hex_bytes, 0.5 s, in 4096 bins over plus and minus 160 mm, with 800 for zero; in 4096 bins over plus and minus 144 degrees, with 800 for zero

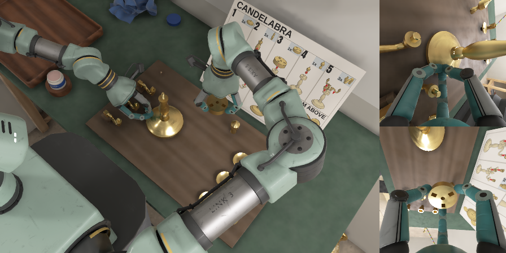R 98 819 510, 0 100 0, 90 0 44, 52, tips 0 -33 146, 29 17 146, -30 17 146. L -100 968 561, 67 69 -26, 65 -72 -25, 0, tips 0 5 146, 5 -3 146, -5 -4 146. Base. Camera 1011, 3 88 47, 100 -3 0

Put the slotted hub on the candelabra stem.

B8942767F80380070EBCC8008008008008008008008008008017FD7FD800800800B19800800800800800800800800800800800800
